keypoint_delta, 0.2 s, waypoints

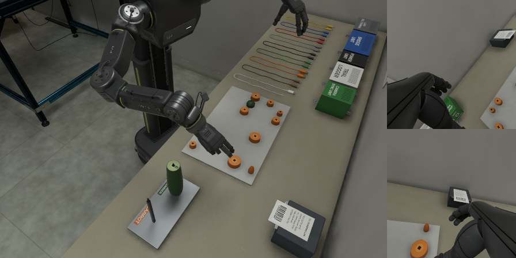R 91 666 527, 36 89 28, 62 0 -78, 64, tips 13 1 105, 20 77 105, 5 77 106, -9 33 55, -18 33 49. L 328 457 882, 0 100 0, -71 0 70, 81, tips 13 10 103, 18 -89 104, 3 -90 105, -11 -90 102, -24 -88 86. Base. Camera 828, 0 75 67, 100 0 0

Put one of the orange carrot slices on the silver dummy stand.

R547546514469498509501498529t500500500i500500500m500500500l500500500 L500500500500500500500500500 B500500500
